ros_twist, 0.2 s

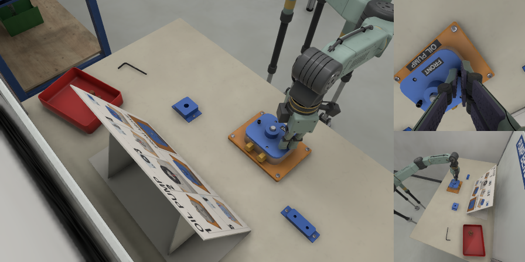R 734 370 73, 0 0 -100, 60 80 0, 4. Base. Camera 1191 578 766, -36 -45 -82, -78 63 -1

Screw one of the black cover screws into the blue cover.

twist: {linear: {x: -0.004, y: 0.004, z: -0.003}, angular: {x: 0.00, y: 0.00, z: -2.13}}
gripper: {position: 0.000}
cmd_vel: {linear: {x: 0.000, y: 0.000}, angular: {z: 0.00}}
